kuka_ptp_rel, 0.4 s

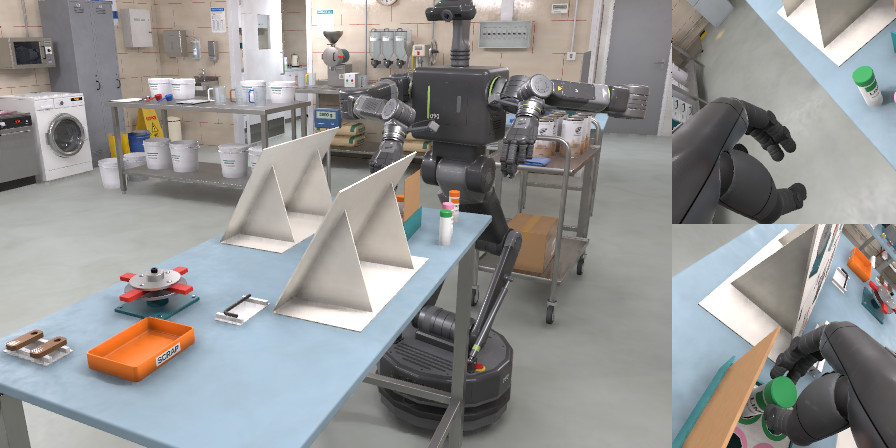R joints 87 -5 -88 61 -124 66 -127, 577 142 988, 0 0 -100, 95 32 0, 23, tips 15 27 124, 24 64 125, 6 66 125, -10 43 56, -22 42 51. L joints 130 91 -121 128 67 -72 50, 387 387 1051, 0 0 -100, -99 -16 0, 31, tips 15 -24 124, 24 -70 125, 6 -69 125, -10 -40 66, -21 -39 60. Torso joints 328. Base. Camera 1825 1023 1380, -72 -62 -30, -65 76 -1

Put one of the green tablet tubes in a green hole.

R: PTP_REL {A1 -0.83, A2 -0.12, A3 -0.61, A4 -0.38, A5 -0.59, A6 -0.88, A7 0.29}
R: GRIP(7.9)
L: GRIP(30.2)
